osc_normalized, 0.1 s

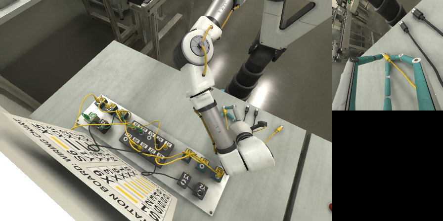R 361 -56 18, -71 -35 -61, 55 27 -79, 22, tips 0 -22 200, 13 8 199, -13 8 199. Base. Camera 771 -139 688, -40 -22 -89, -46 89 -2

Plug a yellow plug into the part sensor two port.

[0.000, 0.000, 0.000, 0.000, 0.000, 0.000, 0.75, 0.000, 0.000, 0.000, 0.000, 0.000, 0.000, 0.000, 0.000, 0.000, 0.000, 0.000, 0.000]
